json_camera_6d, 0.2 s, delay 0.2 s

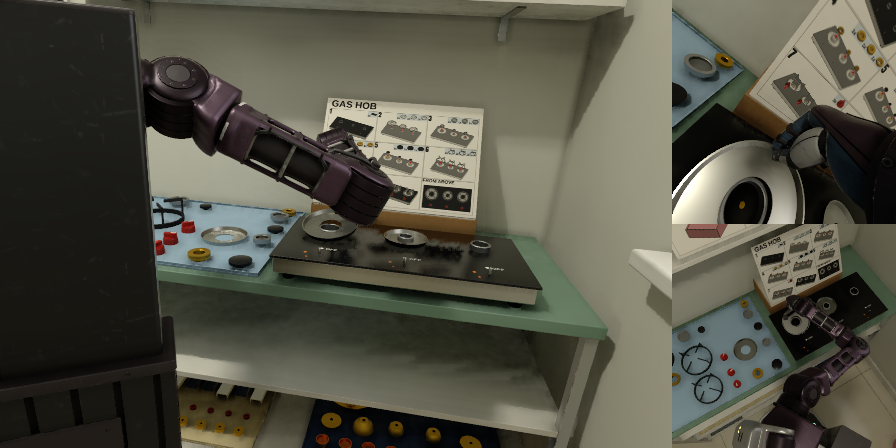R 4 -39 1074, -5 93 36, 30 -33 90, 0, tips 12 34 105, 20 44 106, 5 45 105, -8 34 48, -18 34 44. Base. Camera 417, 6 -94 -33
{"arm": {"position": [0.004, -0.039, 1.074], "rotation": [-0.954, -0.147, 0.262, 0.297, -0.327, 0.897], "gripper": 0.000, "thumb": [0.012, 0.034, 0.105], "index": [0.020, 0.044, 0.106], "middle": [0.005, 0.045, 0.105], "ring": [-0.008, 0.034, 0.048], "little": [-0.018, 0.034, 0.044]}, "base": [0.000, 0.000, 0.000]}

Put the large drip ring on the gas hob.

{"arm": {"position": [0.004, -0.033, 1.080], "rotation": [-0.953, -0.157, 0.259, 0.295, -0.295, 0.909], "gripper": 0.000, "thumb": [0.014, 0.052, 0.097], "index": [0.017, 0.034, 0.102], "middle": [0.005, 0.037, 0.101], "ring": [-0.008, 0.034, 0.048], "little": [-0.017, 0.034, 0.044]}, "base": [0.000, 0.000, 0.000]}
